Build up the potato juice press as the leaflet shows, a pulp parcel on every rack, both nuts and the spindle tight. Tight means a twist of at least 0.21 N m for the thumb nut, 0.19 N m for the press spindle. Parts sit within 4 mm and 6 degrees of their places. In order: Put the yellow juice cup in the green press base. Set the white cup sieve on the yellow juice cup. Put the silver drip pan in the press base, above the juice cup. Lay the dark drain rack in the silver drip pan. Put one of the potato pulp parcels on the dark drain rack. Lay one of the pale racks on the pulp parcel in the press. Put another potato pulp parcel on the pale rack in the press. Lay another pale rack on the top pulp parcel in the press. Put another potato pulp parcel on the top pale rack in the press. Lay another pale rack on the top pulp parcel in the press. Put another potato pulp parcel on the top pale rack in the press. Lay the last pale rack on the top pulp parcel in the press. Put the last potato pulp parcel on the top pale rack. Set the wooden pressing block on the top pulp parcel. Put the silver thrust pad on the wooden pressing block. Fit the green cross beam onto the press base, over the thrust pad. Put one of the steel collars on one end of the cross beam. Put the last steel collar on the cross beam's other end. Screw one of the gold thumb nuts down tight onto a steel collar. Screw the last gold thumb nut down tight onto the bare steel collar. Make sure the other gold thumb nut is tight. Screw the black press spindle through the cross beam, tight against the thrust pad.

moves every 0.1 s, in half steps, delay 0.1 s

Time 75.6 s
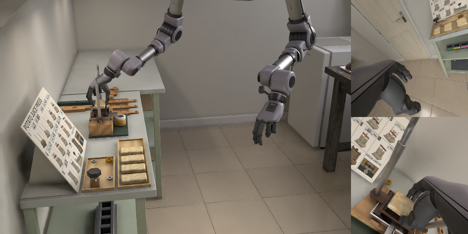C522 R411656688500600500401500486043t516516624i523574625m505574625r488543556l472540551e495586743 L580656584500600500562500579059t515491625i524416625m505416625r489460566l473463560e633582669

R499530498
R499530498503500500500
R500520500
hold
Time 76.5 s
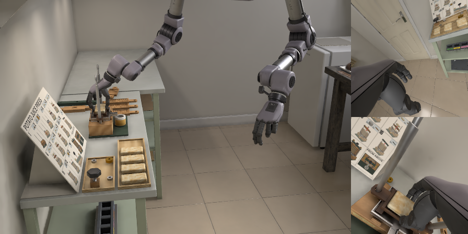C522 R411662688500600502401500486043t516516624i523574625m505573625r488543556l472540551e495587739 L579656584500600500562500579059t515491625i524416625m505416625r489460566l473463560e633582669

Rt500499500i500501500m500501500
hold
Ri500501500m500502500
Rt500501500i500502500
Rt500498500i500504500m500504501
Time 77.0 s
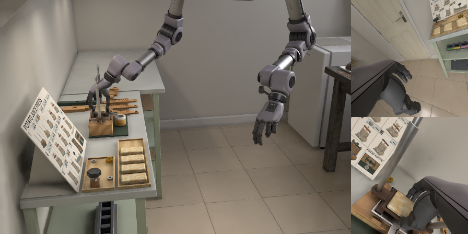C522 R411662688500600502401500486046t516513625i523575625m505574624r488543556l472540551e495587739 L579656584500600500562500579059t515491625i524416625m505416625r489460566l473463560e633582669

Rt500496500i501508500m500508501r500499503l500499502
Ri501508500m500509501r500499505l501498505
Rt499500500i500503500m500510501r500499505l501497506
R500496500t500501500i500501500m500503500r500499505l500499505
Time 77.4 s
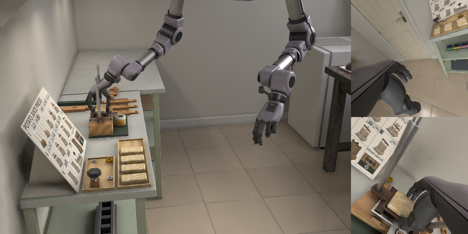C522 R411662688500600502401500486058t516510625i524583625m505582625r488542560l473539554e495587740 L579656584500600500562500579059t515491625i524416625m505416625r489460566l473463560e633582669

R503468500500496500500t500497500i500503500m500503500r500499505l500500504
R508440504500490500500t500495500i500505500m500503500r500499504
R517434510500478500500t500496500
R528442514499468498500
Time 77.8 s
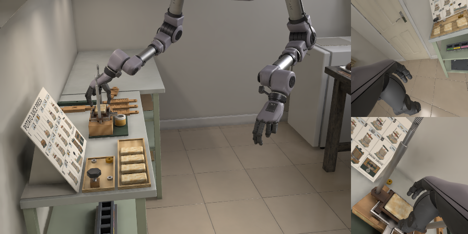C522 R412654688500600502402500481065t515507625i524586625m505587625r489541565l473538559e495585744 L579656584500600500562500579059t515491625i524416625m505416625r489460566l473463560e633582669

R533448518499462498500
R533448518499462498500
R534448515500462500500
R534450515499462498500
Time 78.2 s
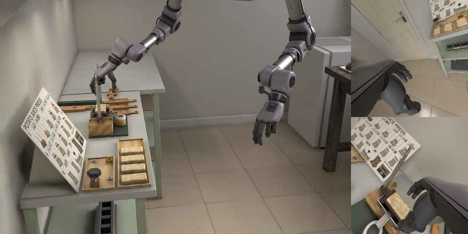C522 R419643692500600501410500456066t515506625i524587625m505587625r489540566l473538559e494577760 L579656584500600500562500579059t515491625i524416625m505416625r489460566l473463560e633582669

R534448515499460498500
R532448516499460498500
R532450516499462498500
R529452516500464500500
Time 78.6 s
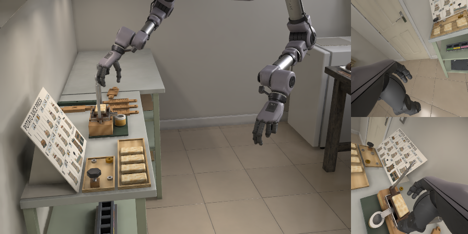C522 R426632695499600501426500432066t515506625i524587625m505587625r489540566l473538559e485560776 L580656584500600500562500579059t515491625i524416625m505416625r489460566l473463560e633582669

R520462513500474500500
R516476505499482498500
R511490502498490497500
hold
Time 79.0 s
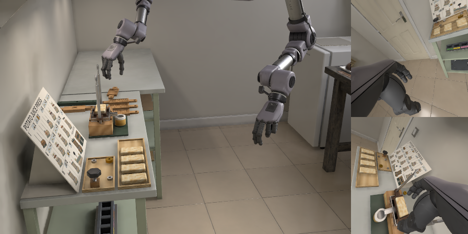C522 R431625697499600501439500421066t515506625i524587625m505587625r489540566l473538559e468536783 L579656584500600500562500579059t515491625i524416625m505416625r489460566l473463560e633582669

hold
R500500500
hold
hold
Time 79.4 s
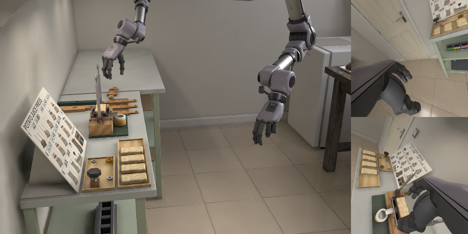C522 R431625697500600500439500420066t515506625i524587625m505587625r489540566l473538559e466533782 L579656584500600500562500579059t515491625i524416625m505416625r489460566l473463560e633582669

B499499500
B493493500
R500500500 B482483500
B471472500
B465466500
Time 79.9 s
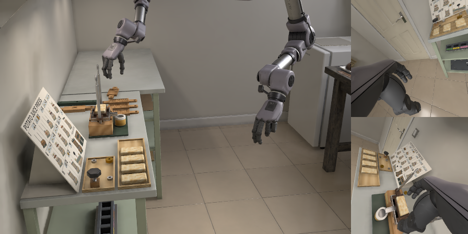C522 R430625701500600500440500420066t515506625i524587625m505587625r489540566l473538559e465533787 L579655587500600500562500579059t515491625i524416625m505416625r489460566l473463560e633582673

B465466500
R500500500500498500500 B472473500
B483484500
hold
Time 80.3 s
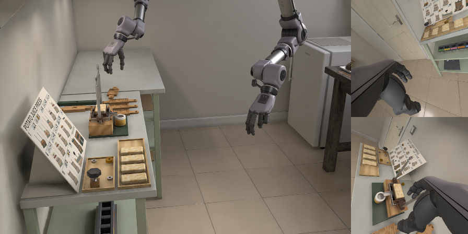C522 R428625721500600501440500420066t515506625i524587625m505587625r489540566l473538559e463533806 L577656608500600500562500579059t515491625i524416625m505416625r489460566l473463560e630582693

hold
hold
hold
hold
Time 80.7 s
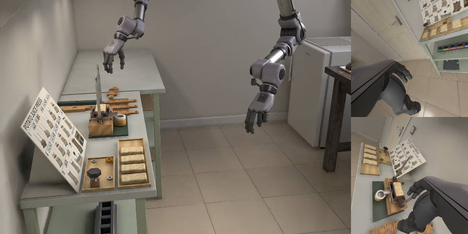C522 R428625722500600500440500420066t515506625i524587625m505587625r489540566l473538559e463533808 L577656609500600500562500579059t515491625i524416625m505416625r489460566l473463560e630582694

hold
R499520506500490500500
R498542511500480500500
R500560513500472500500
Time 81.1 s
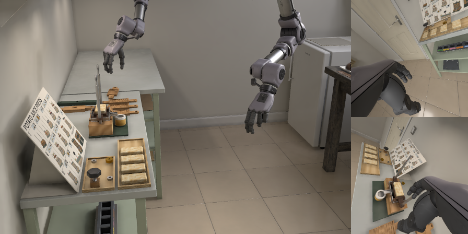C522 R428626722500600501442500418066t515506625i524587625m505587625r489540566l473538559e465535808 L576656609500600500562500579059t515491625i524416625m505416625r489460566l473463560e630582694

R496564515500466500500
R495568516500464500500
R495570516500464500500
R498570517500464500500
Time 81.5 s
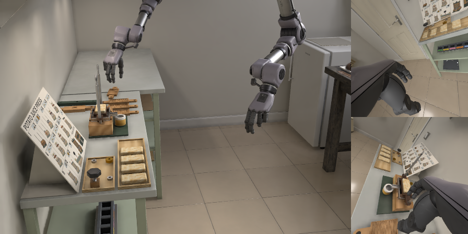C522 R427640726500600500462500408066t515506625i524587625m505587625r489540566l473538559e474549806 L577656609500600500562500579059t515491625i524416625m505416625r489460566l473463560e630582694

R498572517500462500500
R498570517502464499500
R496568515502464499500
R496566515500464500500
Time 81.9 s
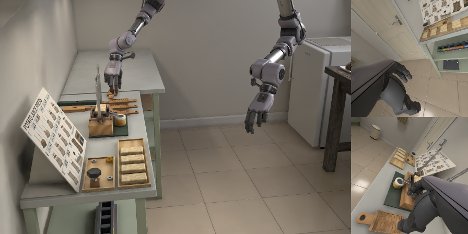C522 R427655729500600500486500401066t515506625i524587625m505587625r489540566l473538559e474558799 L577656609500600500562500579059t515491625i524416625m505416625r489460566l473463560e630582694

R496564515500466500500
R498550511500474500500
R499532508500482500500
R499516506501490502500
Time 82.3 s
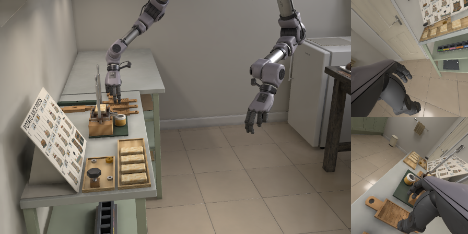C522 R426667732500600500509500400066t515506625i524587625m505587625r489540566l473538559e473567789 L577656609500600500562500579059t515491625i524416625m505416625r489460566l473463560e630582694

hold
hold
hold
hold
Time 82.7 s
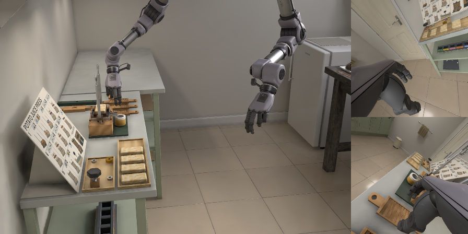C522 R426669732500600500514500401066t515506625i524587625m505587625r489540566l473538559e473569787 L577656609500600500562500579059t515491625i524416625m505416625r489460566l473463560e630582694

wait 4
R500526500
R500550500
R500560497
R500554500
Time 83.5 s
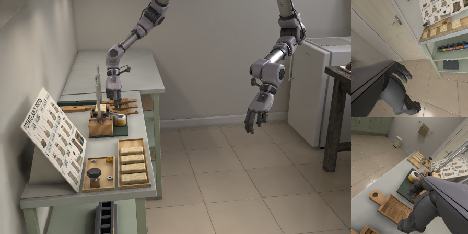C522 R426675733500600500513500401066t515506625i524587625m505587625r489540566l473538559e474572782 L577656609500600500562500579059t515491625i524416625m505416625r489460566l473463560e630582694

R500540500
R500530500t500501500i500498500m500498500
R500518500t500505500i500495500m500495500
R500508500t500508500i499492500m500492500
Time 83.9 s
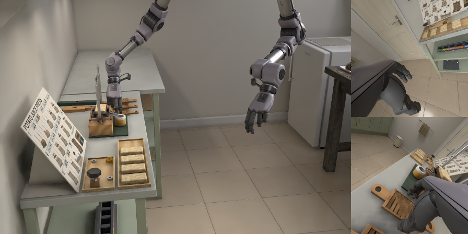C522 R426684732500600500514500401066t515507625i524587625m505587625r489540566l473538559e473577773 L577656609500600500562500579059t515491625i524416625m505416625r489460566l473463560e630582694

Rt500510500i499490500m500490500
R500502500t500503500i500495500m500495500
Rt500510499m500496499r500500499l500500499
Rt501523497i499491499m500491498r500500497l500500497
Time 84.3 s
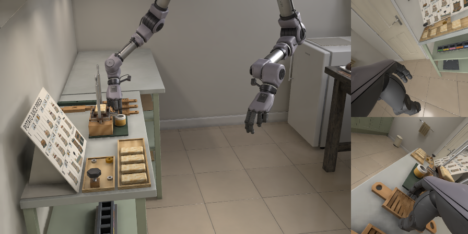C522 R426685732500600500513500401055t515510625i523580626m505580626r489540566l473538559e473578771 L577656609500600500562500579059t515491625i524416625m505416625r489460566l473463560e630582694

R500496503t502533493i499486498m500486496 L500500500500502500500
R498466501r500500497l500500498 L507502500500508500500
R498430501t503533492i499482497m500483495r500500497l500500498 L514504499500518500500
R498402501l500500498 L520508500500528500500
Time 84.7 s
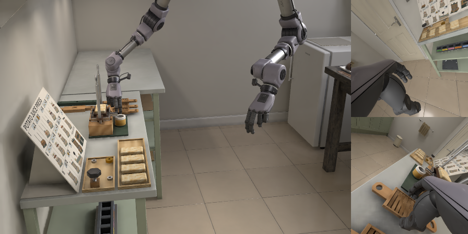C522 R426680732499600500513500401052t514513624i523580626m505580625r489540562l473538556e473577774 L577656609500600500565500576059t515491625i524416625m505416625r489460566l473463560e631582694

R499392498499502498500r500500497l500500498 L524510499500534500500
R500394487499512498500 L526510498500538500500
R503408478499524498500r500501497l500501498 L527508500500538500500
R505428466499534498500 L527508500500538500500
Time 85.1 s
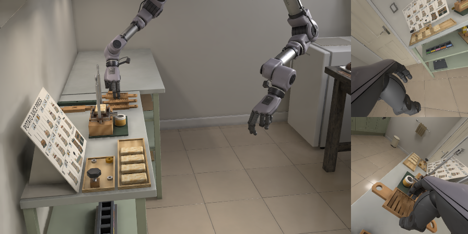C522 R426659731500600501508501400052t514513624i523580626m505580625r488541559l473538554e471562793 L582658609500600500582500558059t515491625i524416625m505416625r489460566l473463560e641579686

R502444463499538498500t504532493i499483497r500501498l500501498 L526510498500536500500
R502454463498538501500 L526510498500536500500
R502456463498538501500 L526510498500538500500
R504456462498540501500t503530493i499484497m500485496r500501499l500501499 L526510498503538500500
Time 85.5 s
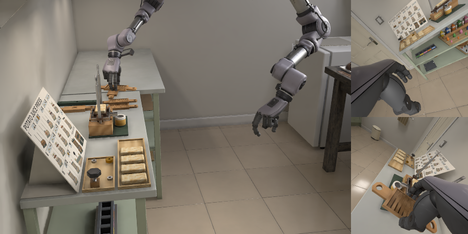C522 R426647724500600501481501402052t515513625i523580625m505580625r488542556l472539552e472555800 L588660609500600499594500533059t515491625i524416625m505416625r489460566l473463560e649575677

R501454462500540500500 L525508496503536500500
R502454463500540500500 L526508498500538500500
R501456464498540501500 L527510500500538500500
R501456464498540501500 L527510500500536500500
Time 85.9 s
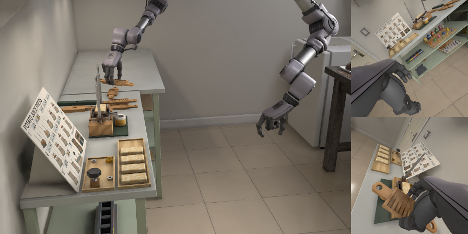C522 R427637716501600500454501411052t515512624i523580625m505580625r488543556l472540551e478558801 L593662609500600499600500506059t515491625i524416625m505416625r489460566l473463560e653571667

R502456463500540500500 L526510498500536500500
R502456463500540500500 L526510498500538500500
R502456463500540500500 L526508498502538499500
R502454463500540500500 L526508498502538499500
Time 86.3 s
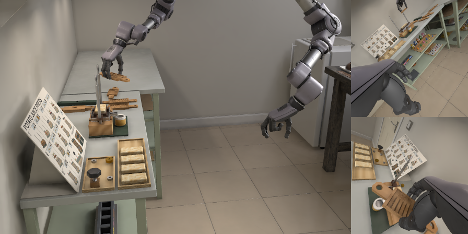C522 R427628709501600500430500428052t515512624i523580625m505580625r488543556l472540551e485566797 L599664608500600499598500480059t515491625i524416625m505416625r489460566l473463560e653570660

R502454463500538500500 L526510498500538500500
R501456464501538502500 L526510498500538500500
R500456463503538500500 L526510498502536499500
R494458459502538499500 L523508498502532499500
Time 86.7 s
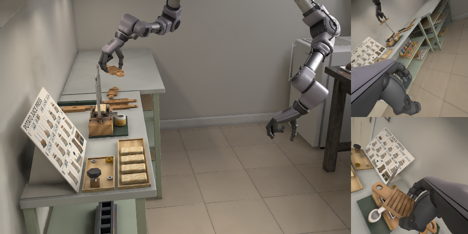C522 R428619701500600500413500451052t515512624i523580625m505580625r488543556l472540551e494579783 L605666608500600499588500453059t515491625i524416625m505416625r489460566l473463560e651571655

R484458459500538500500 L518508501502530499500
R464462459500538500500 L513506500500520500500
R443464458502536499500 L507504500500512500500
R429478466503526500500
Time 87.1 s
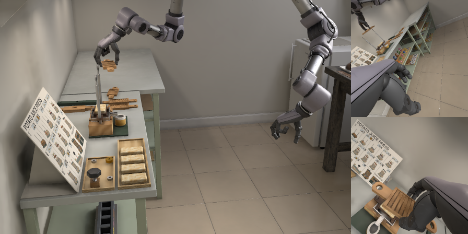C522 R423610693500600499403500477052t515512624i523580625m505580625r488543556l472540551e497589760 L608668608500600500579500438059t515491625i524416625m505416625r489460566l473463560e647573652

R429492476503514500500 L500500500
R456500491
hold
R498500501 L502500499
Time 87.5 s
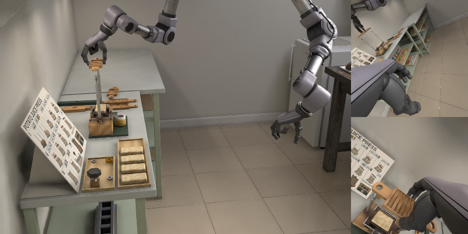C522 R411608689501600500401501487052t515512624i523580625m505580625r488543556l472540551e486589749 L608668608500600500578500437059t515491625i524416625m505416625r489460566l473463560e647574652

hold
R499504498
R499520498
R498540497
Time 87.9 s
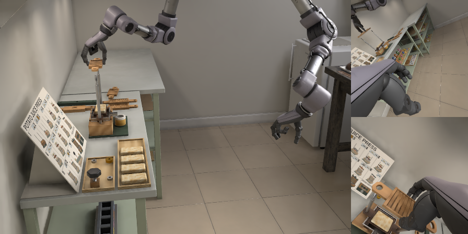C522 R411609688501600500401501486052t515512624i523580625m505580625r488543556l472540551e486589749 L608668608500600500578500437059t515491625i524416625m505416625r489460566l473463560e647574652

R499550498500500503500
R499552498
R500550500
R500546500
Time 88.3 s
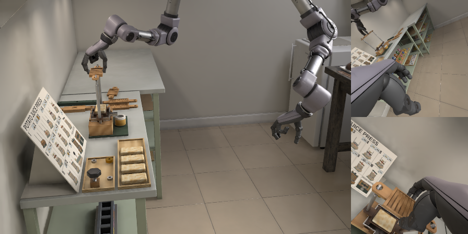C522 R411619688500600500401500486052t515512624i523580625m505579625r488543556l472540551e490589749 L609668608500600500578500437059t515491625i524416625m505416625r489460566l473463560e647574652

R500534500
R500522500
R500508500
hold
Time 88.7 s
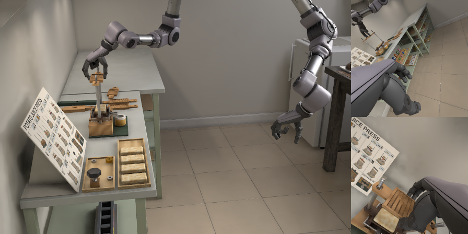C522 R411625688500600500401500486052t515512624i523579625m505579625r488543556l472540551e492590749 L609668608500600500578500437059t515491625i524416625m505416625r489460566l473463560e647574652

hold
hold
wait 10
R499500498
R500500497502498499500
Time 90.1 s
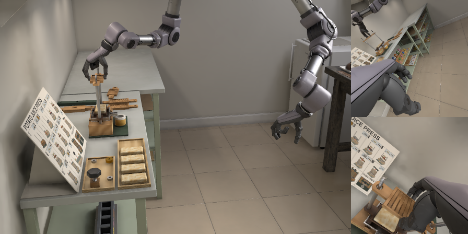C522 R411625688500600500401500486052t515512624i523579625m505579625r488543556l472540551e492590749 L609668608500600500578500437059t515491625i524416625m505416625r489460566l473463560e647574652

R499500498i499486498m500486497
R496500501500500500500
R497500502
R498500504
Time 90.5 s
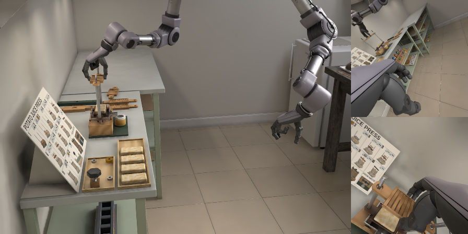C522 R411626688500600500401500486052t515512624i523579625m505579625r488543556l472540551e491590749 L609668608500600500578500437059t515491625i524416625m505416625r489460566l473463560e647574652

R501500504
R503500500t502531494
R503500498t502530494i499486498
R502498496i499486498
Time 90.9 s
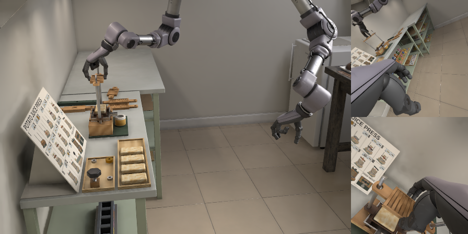C522 R411626688500600500401500486052t515512624i523579625m505579625r488543556l472540551e492590750 L609668608500600500578500437059t515491625i524416625m505416625r489460566l473463560e647574652

R499498498
R497500500
hold
hold
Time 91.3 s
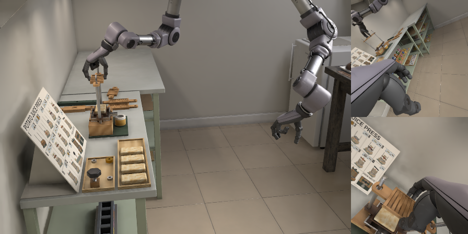C522 R411626688500600501401500486052t515512624i523579625m505579625r488543556l472540551e492590749 L609668608500600500578500437059t515491625i524416625m505416625r489460566l473463560e647574652

hold
R498516501
R498536501
R500554500
R499560498
